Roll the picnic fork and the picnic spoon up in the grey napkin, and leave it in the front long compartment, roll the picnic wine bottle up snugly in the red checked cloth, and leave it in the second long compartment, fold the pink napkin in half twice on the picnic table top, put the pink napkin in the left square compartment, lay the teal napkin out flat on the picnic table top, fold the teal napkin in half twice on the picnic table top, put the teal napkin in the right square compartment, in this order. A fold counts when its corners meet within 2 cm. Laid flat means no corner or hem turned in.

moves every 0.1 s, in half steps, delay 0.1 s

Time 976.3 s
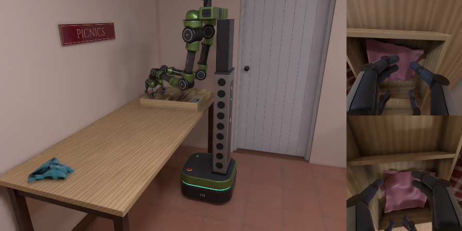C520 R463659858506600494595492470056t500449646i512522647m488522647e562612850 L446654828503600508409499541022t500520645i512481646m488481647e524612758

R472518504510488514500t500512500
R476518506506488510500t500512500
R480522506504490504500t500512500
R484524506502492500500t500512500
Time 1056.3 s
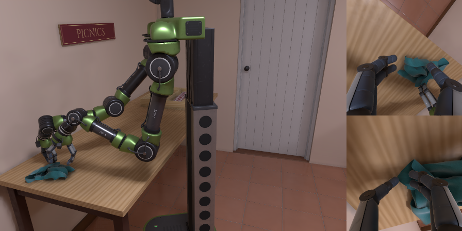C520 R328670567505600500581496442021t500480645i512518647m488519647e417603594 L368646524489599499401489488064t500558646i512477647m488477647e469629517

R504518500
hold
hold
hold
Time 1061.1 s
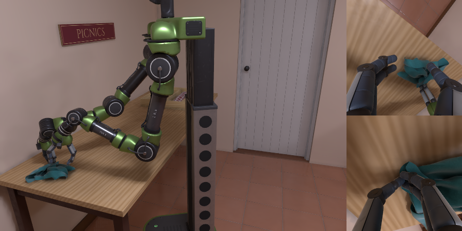C520 R328672567504600500581497441000t500493646i512500646m488500646e417602594 L368646524489599499401489488064t500558646i512477647m488477647e469629517

R504486502
R502480502
R504476500
R504474500
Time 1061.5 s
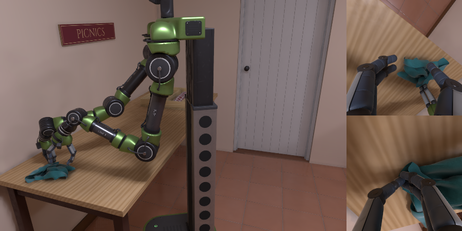C520 R328670567505600500581496441000t500493645i512500646m488500646e417603594 L368646524489599499401489488064t500558646i512477647m488477647e469629517

R504476500
R502478500
hold
Rt500503499i500502500m500502500
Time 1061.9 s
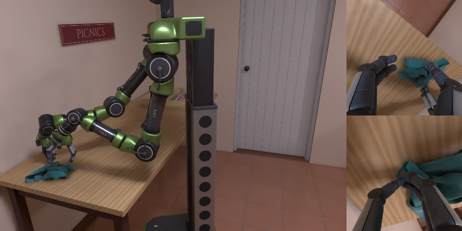C520 R329667567505600500581496441000t500493645i512500646m488500646e418603594 L368646524489599499401489488064t500558646i512477647m488477647e469629517

hold
Ri500501499m500501500
R502498502t500505498i500498498m500498499
Ri500497498
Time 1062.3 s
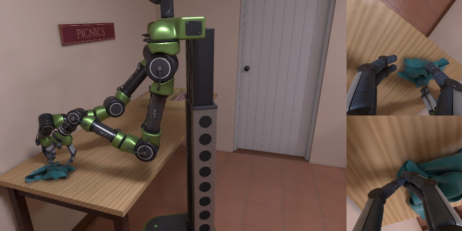C520 R328666567505600500581496441000t500495644i512503646m488502646e418603594 L368646524489599499401489488064t500558646i512477647m488477647e469629517

Rt500506497i500496498m500496498
hold
hold
Rt500506497
Ri500496498m500496498
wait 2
R502492500t500500499i500501500m500501500
R504482500t500485502i500516502m500516502
R506472500500498500500t500473501i500525501m500525501
R508468498t500470501i500529501m500529501
R508470496500498500500i500522500m500522500
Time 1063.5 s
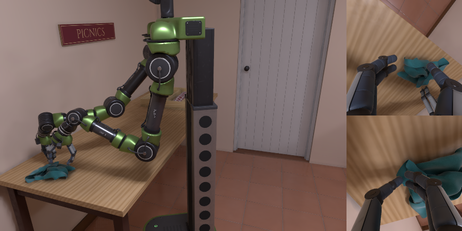C520 R329664567505600500581496442023t500478646i512518647m488518647e418604594 L368646524489599499401489488064t500558646i512477647m488477647e469629517

R510478492i500514499m500514499
R514492490500498498500
R516506490m500503500
R516518492500500496500i500501500
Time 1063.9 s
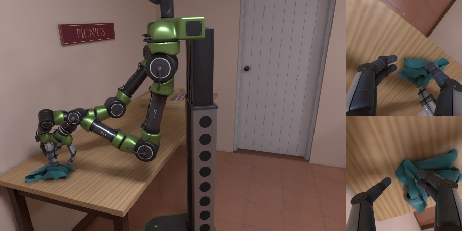C520 R330661565505600501582496443056t500463646i512536646m488536646e419605594 L368646524489599499401489488064t500558646i512477647m488477647e469629517

R510524496
R506526498500500498500
R502528500
R502528502
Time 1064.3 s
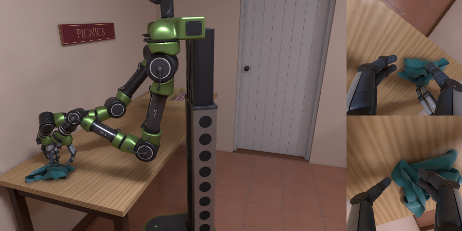C520 R332665564507600501582495443057t500463646i512536646m488537647e419604594 L368646524489599499401489488064t500558646i512477647m488477647e469629517

R502530502
R502526502
R502522502
R502514502
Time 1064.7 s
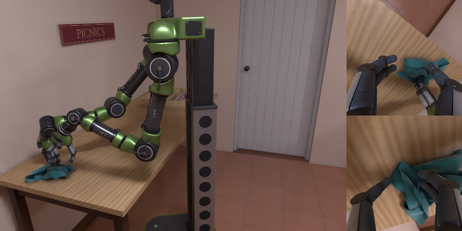C520 R332670564507600501582495443057t500463646i512536646m488537647e419604593 L368646524489599499401489488064t500558646i512477647m488477647e469629517

hold
hold
hold
hold
R502500500
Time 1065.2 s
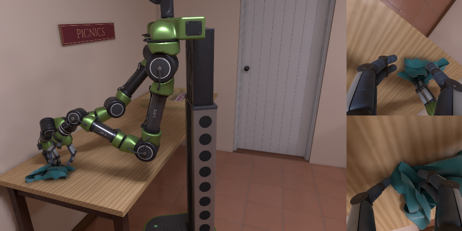C520 R332671564507600501582495443057t500463646i512536646m488537647e419604593 L368646524489599499401489488064t500558646i512477647m488477647e469629517

R502504500
R502504500
R502506502
R502506502
hold
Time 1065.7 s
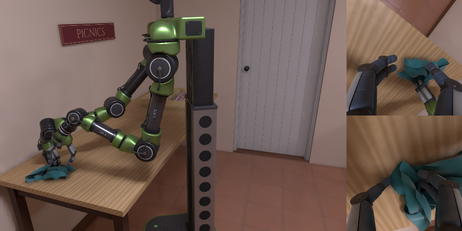C520 R332672564507600501582495443056t500463646i512536646m488537647e418604593 L368646524489599499401489488064t500558646i512477647m488477647e469628517

Rt500499500
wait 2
R504504502t500503500i500497500m500496500
Rt500505500i500495500m500495500
Rm500495500
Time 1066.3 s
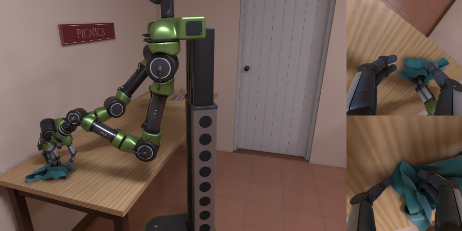C520 R331672564506600501582495443055t500464645i512535646m488535647e419604593 L368646524489599499401489488064t500558646i512477647m488477647e469628517

Ri500495500m500495500
Rt500505500i500495500m500495500
R504506500i500495500m500494500
Rt500505500i500495500m500494500
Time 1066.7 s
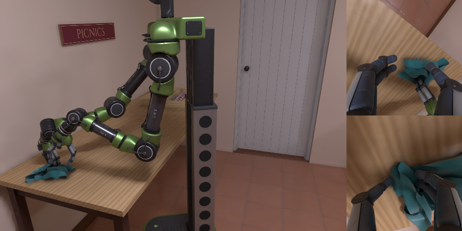C520 R331672564506600501582495443046t500467645i512530647m488530647e419604593 L368646524489599499401489488064t500558646i512477647m488477647e469628517

R504504500t500505500i500495500m500494500
Ri500495500m500494500
Rt500505500i500495500m500494500
Rt500505500i500495500m500494500
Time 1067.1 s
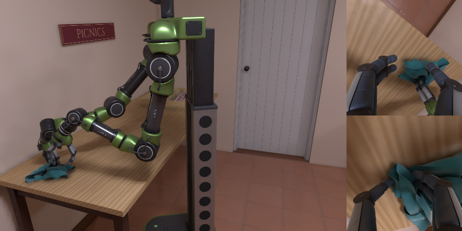C520 R331672564506600501582495443037t500470645i512524647m488525647e418603593 L368646524489599499401489488064t500558646i512477647m488477647e469628517

Ri500495500m500494500
Rt500505500i500495500m500494500
Rt500505500i500495500m500494499
Ri500495500m500494499
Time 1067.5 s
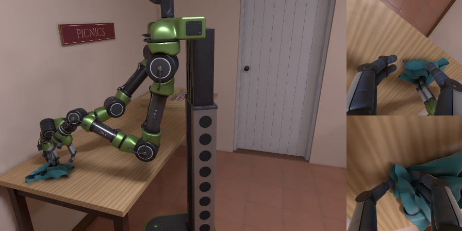C520 R332672564507600501582495443027t500475645i512519647m488520647e418603593 L368646524489599499401489488064t500558646i512477647m488477647e469628517

Rt500505500i500495500m500494500
Rt500505500i500495500
Rt500505500i500495500m500495500
Rt500505500i500495500m500494500
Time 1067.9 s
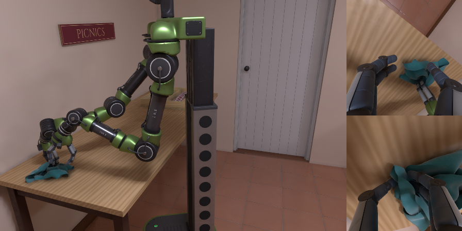C520 R331672564507600501582495443018t500479646i512514647m488515647e418603593 L368646524489599499401489488064t500558646i512477647m488477647e469628517

Rt500505500i500495500m500494500
Rt500505500i500495500m500494500
Rt500506500i500494500m500494500
R504500504t500506500i500494500m500499500 L500494502
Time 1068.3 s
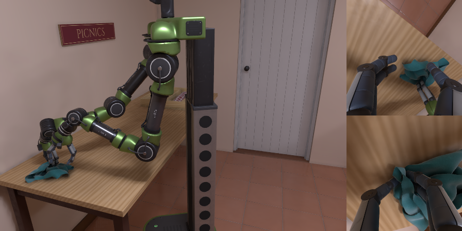C520 R332672564507600500582495443010t500483646i512509647m488511647e418603593 L368646524489599499401489488064t500558646i512477647m488477647e469628517

R504488504t500507499i500493499e498480498 L500482502e498482500
R502472504t500507499i500493499e496462498 L502466502e498466500
R502452502t500507499m500500499e496448498 L502450500e498450500
R502436502t500506499e498444498 L504438500e494446500
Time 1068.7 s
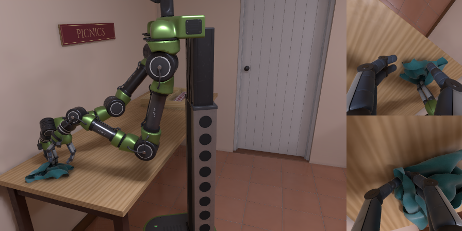C520 R332670564507600501582494443002t500489646i512504647m488511647e418599593 L367643524489599499401489488064t500558646i512477647m488477647e469624517

R504434500t500506499e498444498 L504434500e494444500
R504438500t500503499m500498500e496442498 L502438502e494444500
R502440500t500507497i500493497m500494498e496442498 L502440502e494444500
R502444502t500511495i500489495m500490497e496442498 L500446502e496446500
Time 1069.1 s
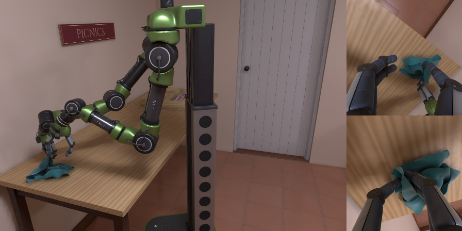C520 R332660564507600501582495443001t500490646i512504648m488512647e419591593 L368633524489599499401489488064t500558646i512477647m488477647e469615517

R502446502t500515492i500486493m500488495e496442498 L502446500e498446500
R502446502e496442498 L502446500e498446500
R502446502e496442498 L502446500e498446500
R502444502t500515493e496442498 L502444502e496446500
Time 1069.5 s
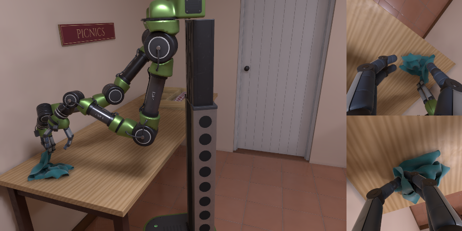C520 R332651564507600501582495443000t500490646i512504648m488510646e419582593 L368624524489599499401489488064t500558646i512477647m488477647e469606517

R502444502e496442498 L502446502e496446500
R502446500e496442498 L502446502e498446500
R502446500e496442498 L502446500e498446500
R504450500e496442498 L502452500e500446500
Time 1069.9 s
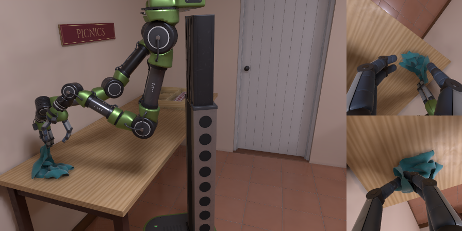C520 R332642564507600501582495443000t500490646i512504648m488510646e419573593 L368615524489599499401489488064t500558646i512477647m488477647e469597517

R504462502e494444496 L502462500e502450500
R504478502
hold
L502496502
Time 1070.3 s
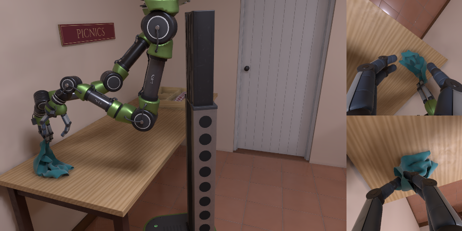C520 R332636564507600501582495443000t500490646i512504648m488510646e419566593 L368609524489599499401489488064t500558646i512477647m488477647e469591517

L502496502
hold
hold
hold
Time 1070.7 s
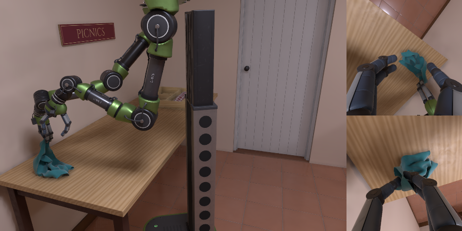C520 R332636564507600501582495443000t500490646i512504648m488510646e419566593 L368609524489599499401489488064t500558646i512477647m488477647e469591517

R504488502500498502500 L506498498502498500500t500493500i500492500m500492500
R506478506 L510500496506496500500t500488500
R510464510500494502500 L516502494510494500500t500488500
R514450512500494504500 L522504492514494500500t500489500
R518438516500490504500 L528506486520490500500t500488500
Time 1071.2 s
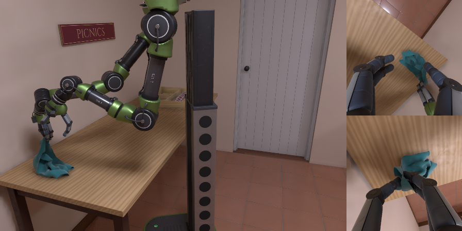C520 R332632565506600501583496444000t500490646i512504648m488510646e421569595 L369609523489599502402490485061t500547646i512470647m488469647e471592517

R520426516500490506500 L530506482524488498500t500488500
R522422520500488506500 L532510482526488498500t500499500i500501500m500501500
R524420524500488506500 L532512484526486498500t500498499i500504499m500504499
R524420526500488506500 L530514486526486498500t500496500i500499500m500500499
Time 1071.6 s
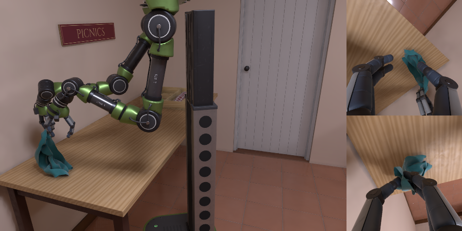C520 R335621568502600501586499450000t500490646i512504648m488510646e427575598 L374611521490598515403493478052t500538646i512469647m488469647e476593515

R526422526498486506500 L528516488526486500500t500494499i500502499m500502499
R526422526498486506500 L524516490528486500500t500490499i500505499m500505499
R528424526500486506500 L524518490528486498500t500498500i500499500m500498500
R530426526500488504500 L520518492528486498500m500497501
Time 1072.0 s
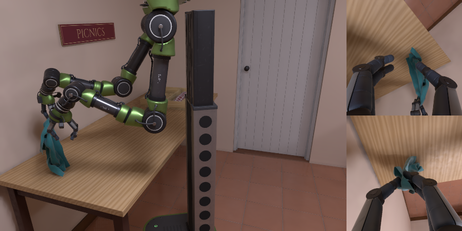C520 R339608572498600500590502456000t500490646i512504648m488510646e431578601 L378614519489595529405498469041t500531645i512473646m488473646e482593514

R532426526500488504500 L516520494526486498500i500496501m500496501
R532426526500486506500 L514520496526486498500
R534428528500486506500 L512522498526488498500
R534428528500484506500 L514524504528488498500
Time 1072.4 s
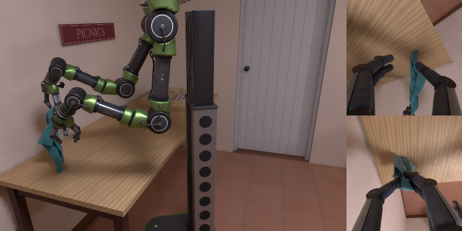C520 R344596576495600500593505463000t500490646i512504648m488510646e433580603 L380617518487590543408505462046t500532645i512469647m488469647e485594514

R536430526500482506500 L514526508528486498500
R538430526502482506500 L516528512526486498500
R540432526502482506500 L516530516526486498500
R542432528502482506500 L518534520526488498500
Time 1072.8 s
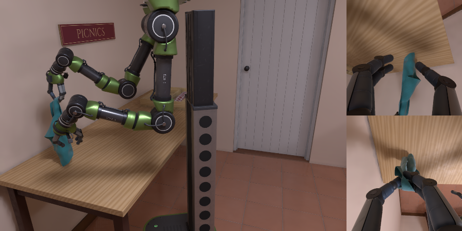C520 R350584580491600500596509473000t500490646i512504648m488510646e435581605 L382621520485582555411513457046t500532645i512469647m488469647e489594514

R544432529502482506500 L516534522528486498500
R546432531500480506500 L518538526528486498500
R548432531500480506500 L520540530528486498500
R550434533502482506500 L520540532526488498500
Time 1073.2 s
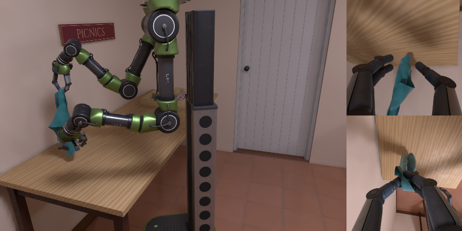C520 R357573585487599499598512483000t500490646i512504648m488509646e436582606 L385627524481572566415522453046t500532645i512469647m488469647e494594515

R550436531502482506500 L518540532526488498500
R546444527502484506500 L516536530524488498500
R540454524502486504500 L516532526522490498500
R532464520500488502500 L512524522516492498500
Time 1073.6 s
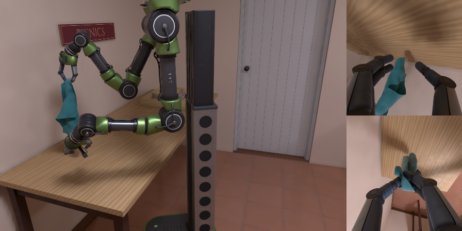C520 R364563589483599499598516493000t500490646i512504648m488509646e435582607 L387634529478562575418530451046t500532645i512469647m488469647e499593516

R526474518500492502500 L510516516512494498500
R516484512 L506510510
R510492506
L502500502
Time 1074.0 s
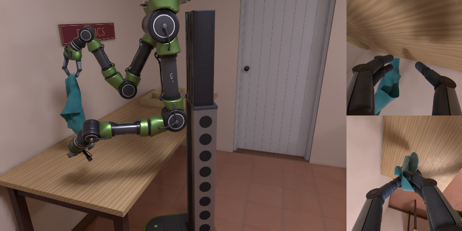C520 R368559592482598498598518498000t500490646i512504648m488509646e435582608 L389637531476558578420534450046t500532645i512469647m488469647e500593517

hold
hold
hold
hold
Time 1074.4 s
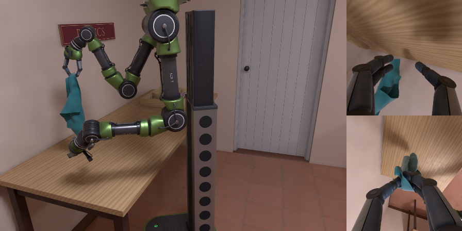C520 R368559592482598498598518498000t500490646i512504648m488509646e435582608 L389637531476557578420535450046t500532645i512469647m488469647e500593517

hold
hold
hold
hold
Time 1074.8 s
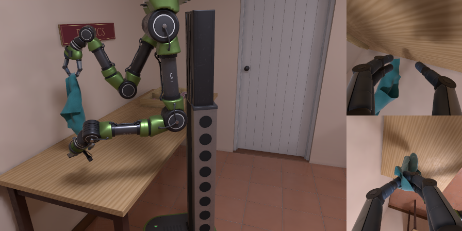C520 R368559592482598498598518498000t500490646i512504648m488509646e435582608 L389637531476557578420535450046t500532645i512469647m488469647e500593517

B498497501
B494493502
B490488504
B486483505
